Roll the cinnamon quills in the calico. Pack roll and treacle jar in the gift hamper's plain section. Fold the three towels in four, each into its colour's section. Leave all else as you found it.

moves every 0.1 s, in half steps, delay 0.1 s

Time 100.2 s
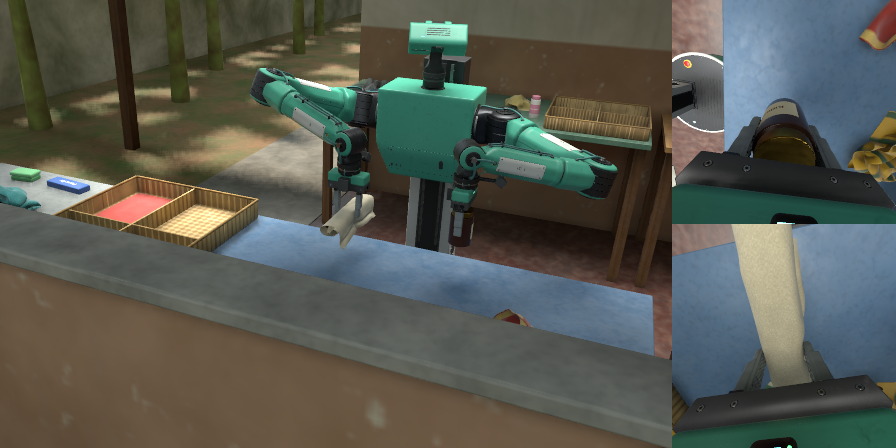C524 R513687681500600500592501461051e452610747 L591686655500600500460500408063e681649667

hold
hold
hold
hold
hold
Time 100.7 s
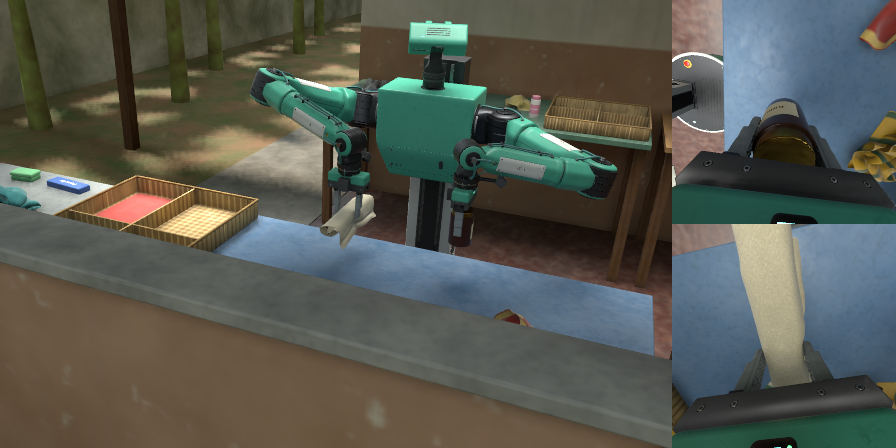C524 R513687681500600500592501461051e452610747 L591686655500600500460500408063e681649667

hold
hold
hold
hold
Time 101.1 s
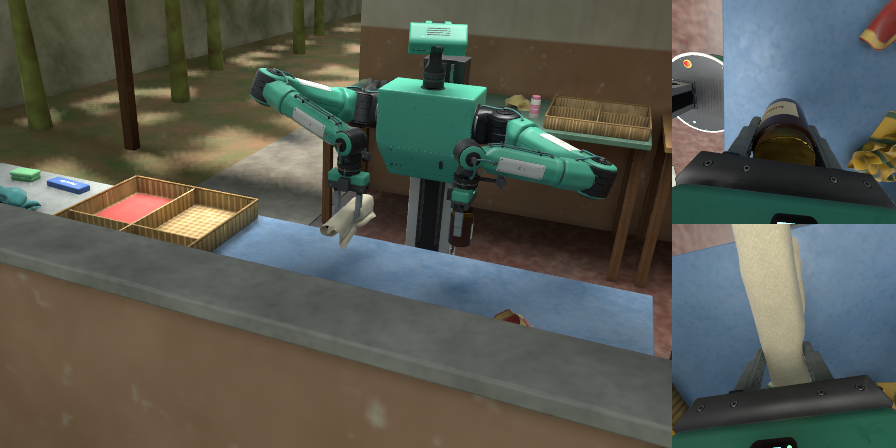C524 R513687681500600500592501461051e452610747 L591686655500600500460500408063e681649667

hold
hold
hold
hold
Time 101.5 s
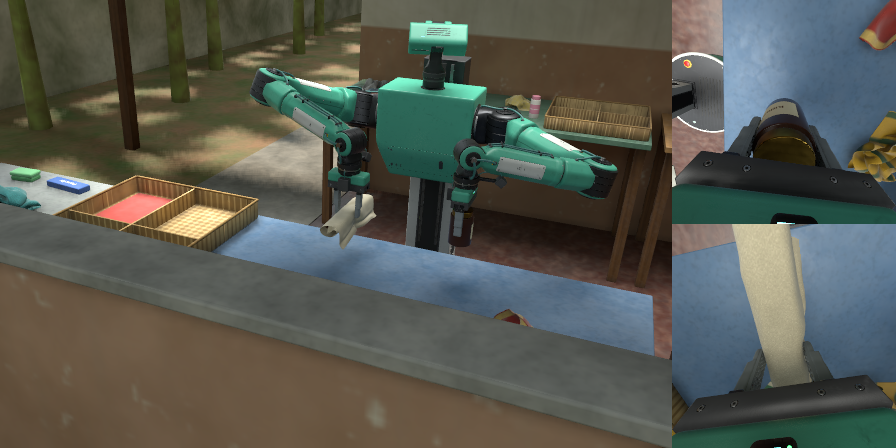C524 R513687681500600500592501461051e452610747 L591686655500600500460500408063e681649667

hold
hold
hold
hold
